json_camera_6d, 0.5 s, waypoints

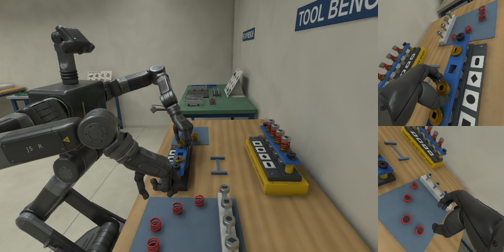R -80 169 530, 4 94 35, 97 -11 20, 44, tips 15 17 124, 24 76 125, 7 76 125, -10 41 67, -21 40 59. L -33 83 982, 4 94 34, -65 -23 72, 32, tips 15 -24 124, 24 -71 125, 6 -70 125, -10 -43 56, -22 -42 51. Base. Camera 1359, -4 -94 -35
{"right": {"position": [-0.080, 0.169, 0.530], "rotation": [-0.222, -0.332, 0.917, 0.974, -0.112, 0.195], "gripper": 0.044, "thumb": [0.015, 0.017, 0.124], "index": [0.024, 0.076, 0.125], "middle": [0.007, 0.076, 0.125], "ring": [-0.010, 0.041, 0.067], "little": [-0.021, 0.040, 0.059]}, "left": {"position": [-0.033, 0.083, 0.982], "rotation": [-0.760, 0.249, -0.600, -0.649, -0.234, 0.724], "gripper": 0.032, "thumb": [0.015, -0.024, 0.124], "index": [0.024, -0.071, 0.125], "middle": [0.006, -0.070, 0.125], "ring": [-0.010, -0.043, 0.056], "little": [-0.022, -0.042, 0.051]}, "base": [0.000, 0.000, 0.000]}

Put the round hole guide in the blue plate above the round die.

{"right": {"position": [-0.080, 0.169, 0.530], "rotation": [-0.222, -0.331, 0.917, 0.974, -0.112, 0.195], "gripper": 0.044, "thumb": [0.016, 0.017, 0.124], "index": [0.024, 0.076, 0.125], "middle": [0.007, 0.077, 0.125], "ring": [-0.010, 0.041, 0.067], "little": [-0.021, 0.040, 0.059]}, "left": {"position": [-0.033, 0.087, 0.984], "rotation": [-0.760, 0.249, -0.600, -0.648, -0.233, 0.725], "gripper": 0.038, "thumb": [0.015, -0.020, 0.124], "index": [0.024, -0.074, 0.125], "middle": [0.005, -0.073, 0.125], "ring": [-0.010, -0.042, 0.056], "little": [-0.021, -0.042, 0.051]}, "base": [0.000, 0.000, 0.000]}
